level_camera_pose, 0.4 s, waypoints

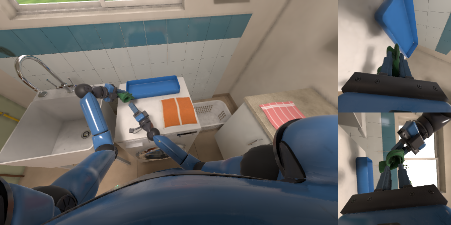R -229 567 415, -62 -20 76, -6 -95 -30, 21. L -299 553 505, 48 68 55, 44 -74 51, 17. Base. Camera 1574, 0 84 54, 100 0 0
R443642354438480576494405470021 L425638376548568555544426551017 B500500500

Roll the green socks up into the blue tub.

R458642356454488588553417516052 L430638386541566564496432573009
